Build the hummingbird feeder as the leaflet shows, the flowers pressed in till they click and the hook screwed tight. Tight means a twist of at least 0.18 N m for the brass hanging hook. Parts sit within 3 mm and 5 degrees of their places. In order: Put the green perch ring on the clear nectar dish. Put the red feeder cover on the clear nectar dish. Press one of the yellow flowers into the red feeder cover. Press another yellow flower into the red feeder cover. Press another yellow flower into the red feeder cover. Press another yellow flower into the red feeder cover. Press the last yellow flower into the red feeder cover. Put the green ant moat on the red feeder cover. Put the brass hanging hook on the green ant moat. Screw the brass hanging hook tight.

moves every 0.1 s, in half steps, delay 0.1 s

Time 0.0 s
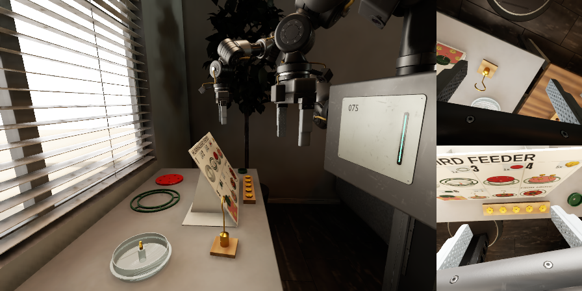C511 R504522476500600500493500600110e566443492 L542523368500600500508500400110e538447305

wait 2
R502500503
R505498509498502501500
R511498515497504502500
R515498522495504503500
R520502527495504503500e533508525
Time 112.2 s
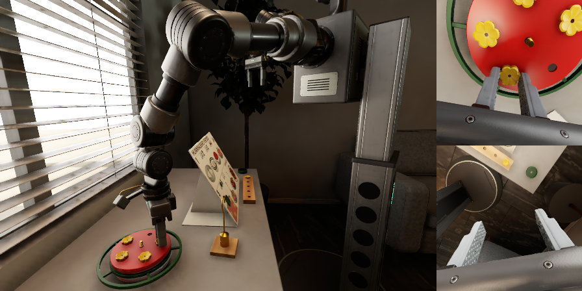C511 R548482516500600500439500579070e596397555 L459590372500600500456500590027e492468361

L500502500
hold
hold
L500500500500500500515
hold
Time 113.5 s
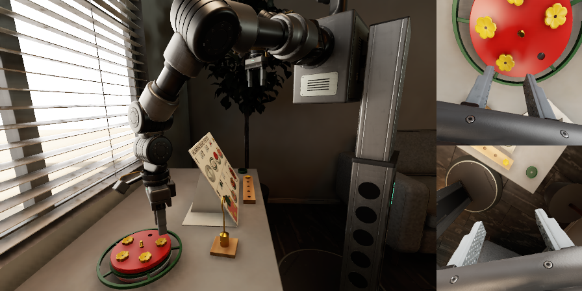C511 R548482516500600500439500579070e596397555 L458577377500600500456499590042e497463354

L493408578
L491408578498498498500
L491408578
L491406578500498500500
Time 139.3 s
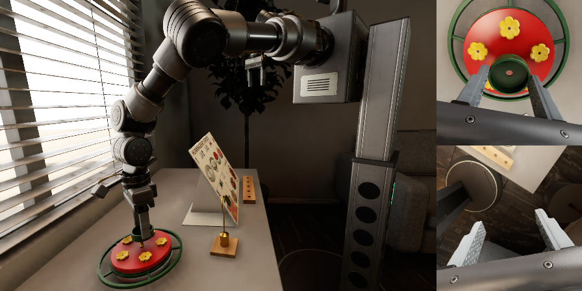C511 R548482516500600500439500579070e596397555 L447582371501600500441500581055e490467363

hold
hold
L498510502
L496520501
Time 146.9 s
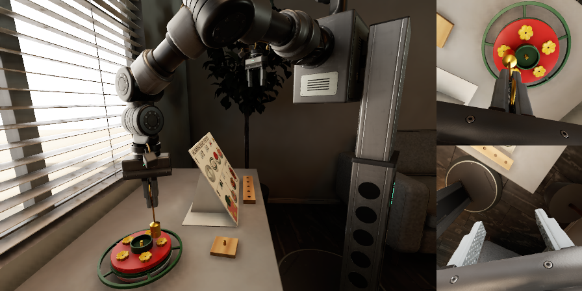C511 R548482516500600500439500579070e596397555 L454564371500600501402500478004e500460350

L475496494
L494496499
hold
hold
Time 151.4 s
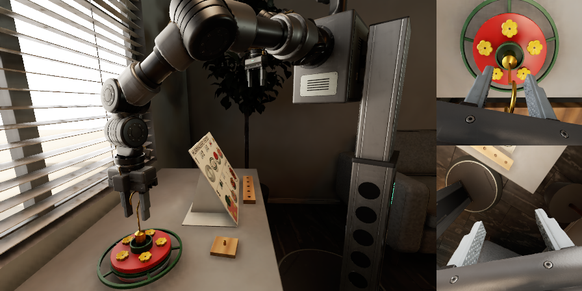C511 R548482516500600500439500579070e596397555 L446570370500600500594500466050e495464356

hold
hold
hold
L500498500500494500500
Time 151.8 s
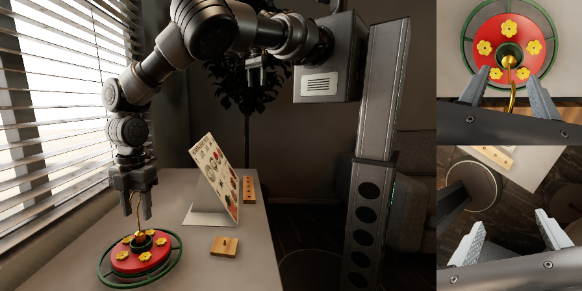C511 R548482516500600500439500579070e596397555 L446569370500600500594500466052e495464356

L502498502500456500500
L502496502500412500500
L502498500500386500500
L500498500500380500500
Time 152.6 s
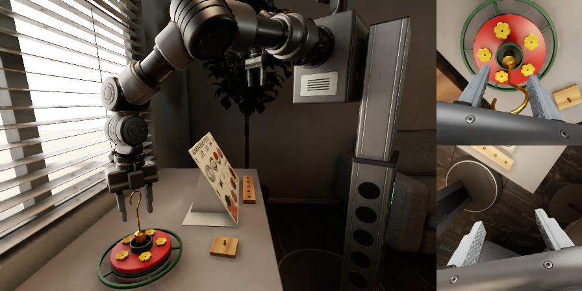C511 R548482516500600500439500579070e596397555 L446569370500600500573500568052e495464356

L500498500500380500500
L500498500500380500500
L500498498500380500500
L500500500500380500500
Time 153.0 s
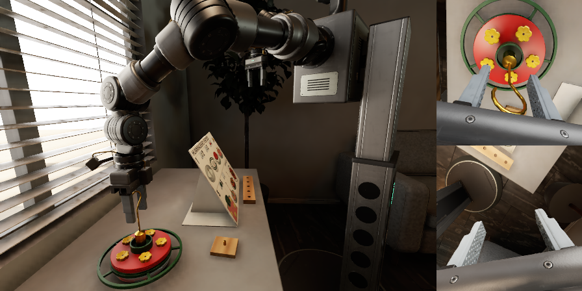C511 R548482516500600500439500579070e596397555 L446569370500600500500500600052e495464356

L502500500500380500500
L502500500500380500500
L500500500500380500500
L500500500500380500500
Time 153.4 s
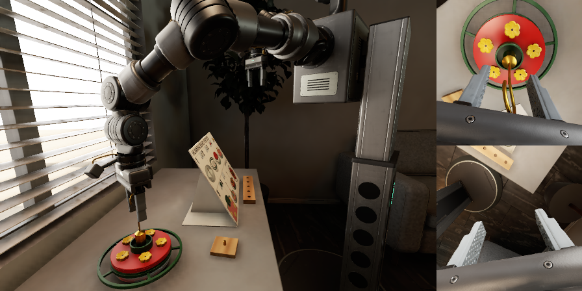C511 R548482516500600500439500579070e596397555 L446569370500600500427500569052e495463356

L500500500500380500500
L500498500500380500500
L500498500500380500500
L502498500500380500500
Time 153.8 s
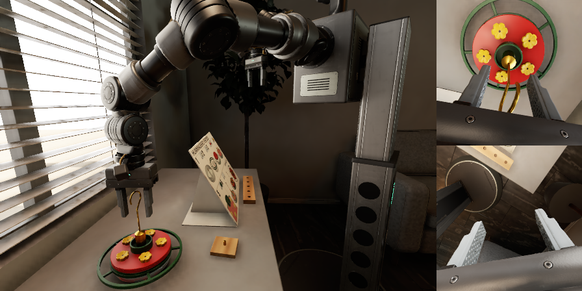C511 R548482516500600500439500579070e596397555 L446569370500600500400500494052e495463356

L502500502500380500500
L500500502500380498500
L500500500500380498500
L500498500500380500500
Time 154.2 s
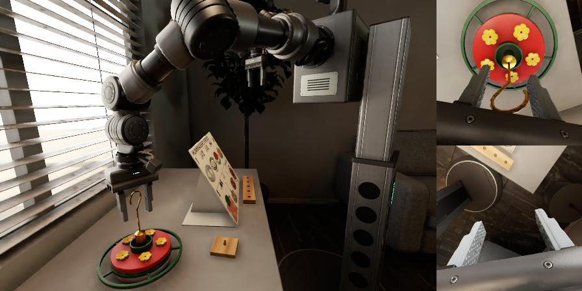C511 R548482516500600500439500579070e596397555 L446569370500600500436500423052e495464356

L500498500500380500500
L500500500500378500500
L500500500500380500500
L500500500500388500500
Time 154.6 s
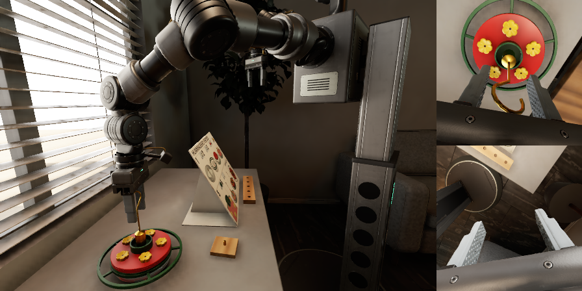C511 R548482516500600500439500579070e596397555 L446568370500600500513500401052e495464356

L500498500500426500500
L500498500500470500500
L500498500500494502500
hold
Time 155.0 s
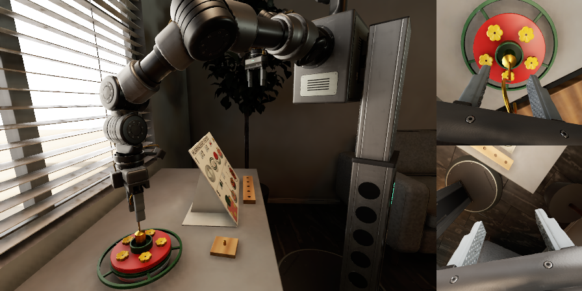C511 R548482516500600500439500579070e596397555 L446568370500600500562500421052e495464356

L502500500
hold
L500500500500500500460
L500500500500500500460
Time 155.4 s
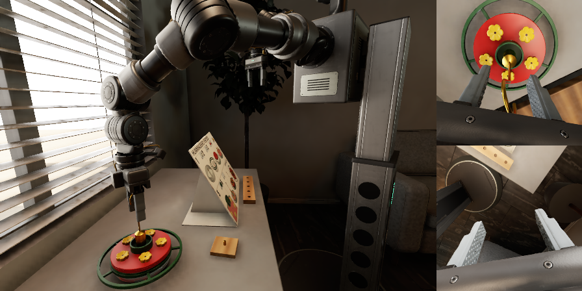C511 R548482516500600500439500579070e596397555 L446568370500600500562500421052e495464356

L500500500500500500460
L502500500500500500460
hold
L500498502
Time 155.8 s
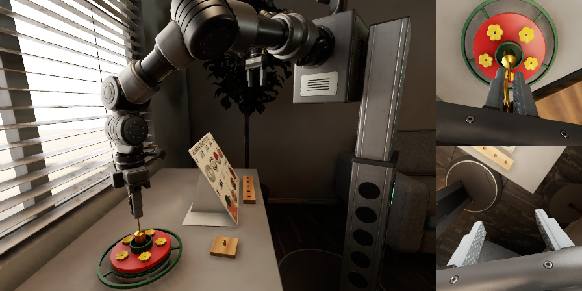C511 R548482516500600500439500579070e596397555 L446568370500600500562500422012e495464356

L500498500
hold
hold
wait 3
L500500500500524500500
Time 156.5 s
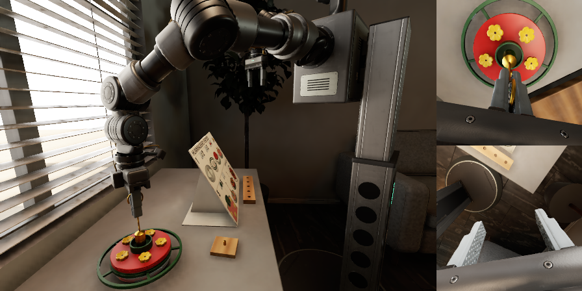C511 R548482516500600500439500579070e596397555 L446568370500600500562500422004e495464356

L500500500500568500500
L502502500500604500500
L502502498500620500500
L500504498500620500500
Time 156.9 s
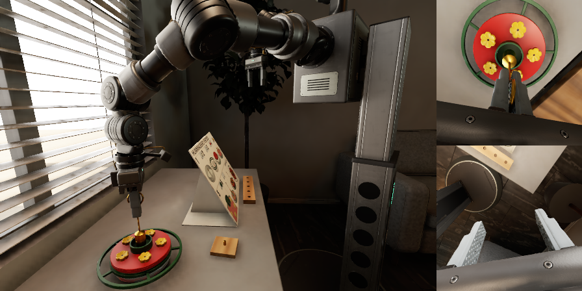C511 R548482516500600500439500579070e596397555 L446569370499600500518500402004e495464356

L500506498500618500500
L500506498500618500500
L500506498500620500500
L500506498498620500500
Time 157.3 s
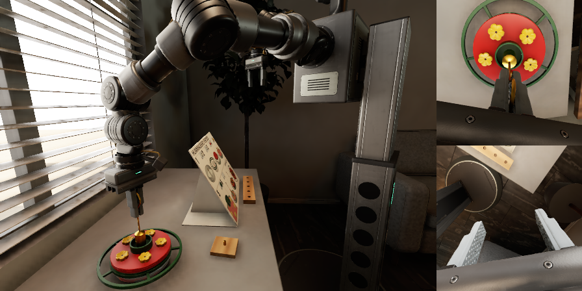C511 R548482516500600500439500579070e596397555 L446569370500600500441500419004e495464356

L500506498498622500500
L500506498500618500500
L500506498500620500500
L500506498498620500500
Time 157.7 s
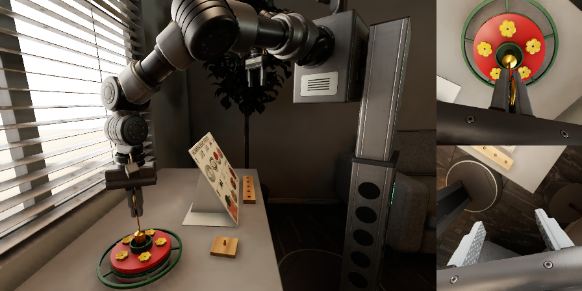C511 R548482516500600500439500579070e596397555 L446569370500600501401500488004e495464356

L500508498500622502500
L500508498500622502500
L500508498500622502500
L498508498500620500500
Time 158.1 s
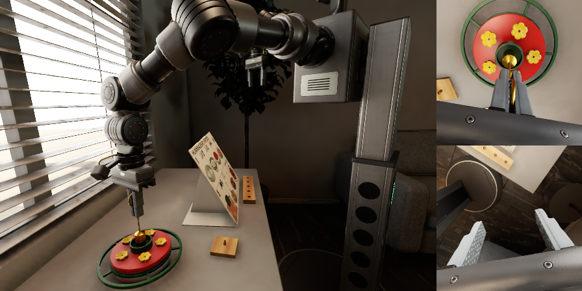C511 R548482516500600500439500579070e596397555 L446569370500600500424500564004e495464356

L498508500500620502500
L500506500500622502500
L500506500500620502500
L500506500500618502500
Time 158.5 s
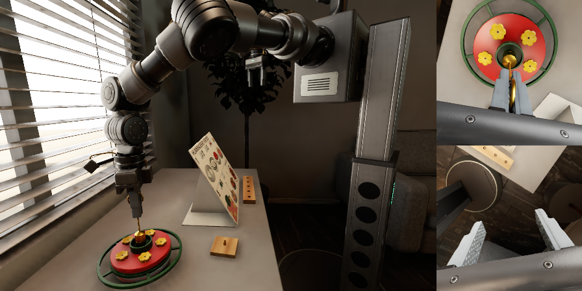C511 R548482516500600500439500579070e596397555 L446569370500600500495500600004e495464356

L498506500500620500500
L500506500500620500500
L500506500500620502500
L500506500502622500500
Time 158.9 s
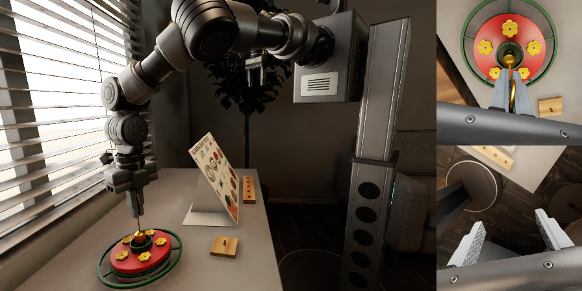C511 R548482516500600500439500579070e596397555 L446569370500600500576500566004e495464356

L500506502500622500500
L500506502500620500500
L500506502502622500500
L500506502502596500500
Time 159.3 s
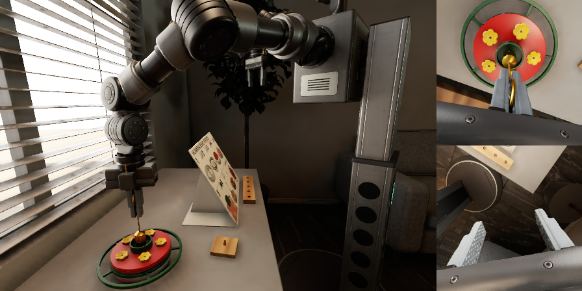C511 R548482516500600500439500579070e596397555 L446569370500600500599500489004e495464356

L500506502500552500500
hold
hold
hold
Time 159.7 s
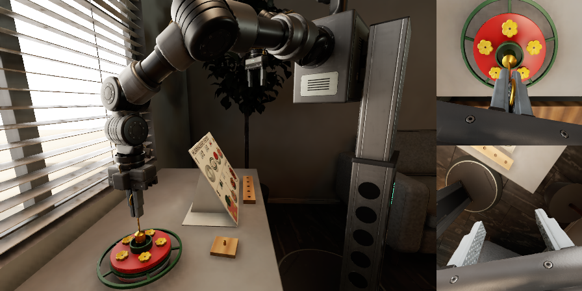C511 R548482516500600500439500579070e596397555 L446569370500600500594500466004e495464356

L500506502500500500540
L500506502502500500540
L500506502502500500540
L500504500500498500540
hold
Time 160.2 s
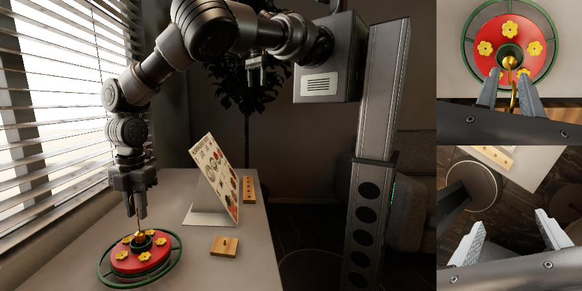C511 R548482516500600500439500579070e596397555 L446570370500600500594500466033e495464356

hold
hold
L502500500
hold
hold
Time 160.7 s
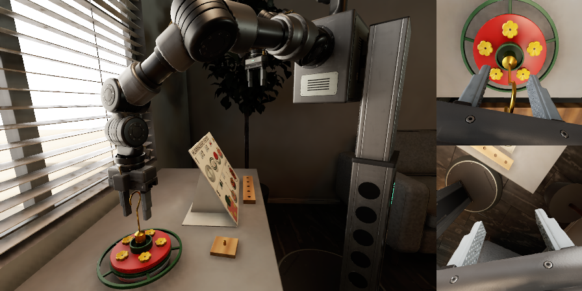C511 R548482516500600500439500579070e596397555 L446570370500600500594500467052e495464356

L500498500500476500500
L500498500500434500500
L500498500500398500500
L502498500500382500500
